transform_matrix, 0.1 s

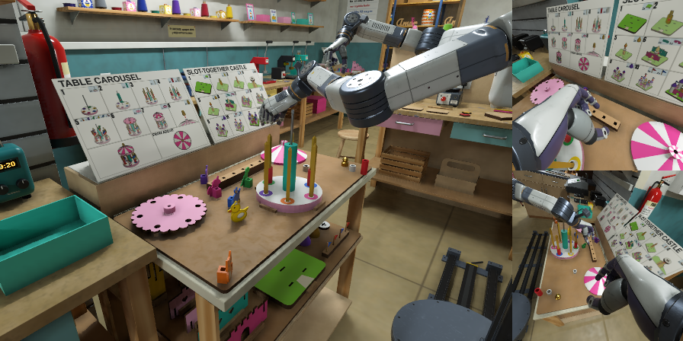R 652 -161 363, -33 20 -92, 51 86 1, 21, tips 15 22 124, 15 72 125, 6 43 74, -10 41 66, -21 39 59. L 724 189 207, 36 -29 -89, -64 -77 -1, 26, tips 15 -18 125, 15 -76 126, 6 -44 75, -10 -40 66, -22 -39 59. Base. Camera 103 1052 471, 57 -72 -39, -78 -62 0
right matrix: -0.799 0.506 -0.326 0.652 0.463 0.863 0.205 -0.161 0.385 0.013 -0.923 0.363; gripper: 0.021; thumb: 0.015 0.022 0.124; index: 0.015 0.072 0.125; middle: 0.006 0.043 0.074; ring: -0.010 0.041 0.066; little: -0.021 0.039 0.059
left matrix: 0.679 -0.637 0.365 0.724 -0.568 -0.771 -0.289 0.189 0.465 -0.011 -0.885 0.207; gripper: 0.026; thumb: 0.015 -0.018 0.125; index: 0.015 -0.076 0.126; middle: 0.006 -0.044 0.075; ring: -0.010 -0.040 0.066; little: -0.022 -0.039 0.059
base: 0.000 0.000 0.000

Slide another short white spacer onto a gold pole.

right matrix: -0.799 0.506 -0.325 0.652 0.463 0.863 0.204 -0.161 0.384 0.013 -0.923 0.363; thumb: 0.015 0.021 0.124; middle: 0.006 0.044 0.074; little: -0.022 0.039 0.059
left matrix: 0.540 -0.799 0.264 0.681 -0.722 -0.601 -0.343 0.149 0.433 -0.005 -0.902 0.169; middle: 0.006 -0.043 0.075; little: -0.021 -0.039 0.059
